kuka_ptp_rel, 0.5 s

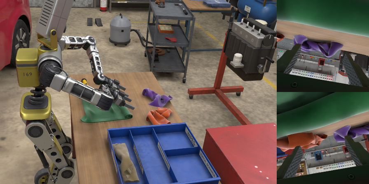R joints 66 17 -104 97 3 -78 -77, 526 -18 65, 86 0 -52, 0 100 0, 82. L joints 78 34 -120 109 2 -70 -66, 520 137 64, 85 1 -52, -1 100 0, 82. Torso joints 432. Base. Camera 96 -1705 1130, 24 84 -49, 97 -23 7

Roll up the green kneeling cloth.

R: PTP_REL {A1 -0.31, A2 0.33, A3 8.86, A4 0.23, A5 13.80, A6 -3.59, A7 1.96}
R: GRIP(74.0)
L: PTP_REL {A1 1.87, A2 2.22, A3 6.45, A4 2.51, A5 17.07, A6 -0.66, A7 1.39}
L: GRIP(73.8)
